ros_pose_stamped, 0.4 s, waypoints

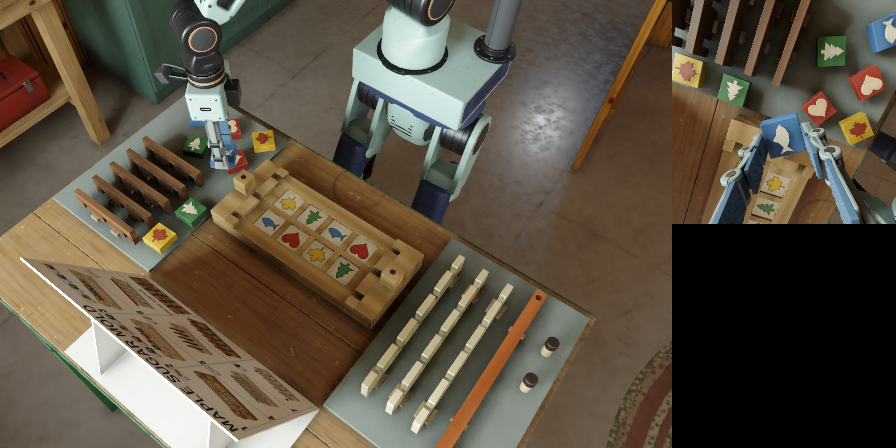R 448 -156 133, 0 0 -100, -81 -59 0, 45. Base. Camera 935 483 999, -46 -34 -82, -61 79 1
pose: {position: {x: 0.4483, y: -0.1558, z: 0.1326}, orientation: {x: 0.891, y: -0.454, z: -0.001, w: 0.002}}
gripper: {position: 0.0448}
base: {forward: 0.0000, left: 0.0000, turn_left: 0.000}

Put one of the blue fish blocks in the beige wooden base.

pose: {position: {x: 0.4663, y: -0.0641, z: 0.1242}, orientation: {x: 0.769, y: -0.639, z: 0.000, w: 0.001}}
gripper: {position: 0.0373}
base: {forward: 0.0001, left: -0.0001, turn_left: 0.000}
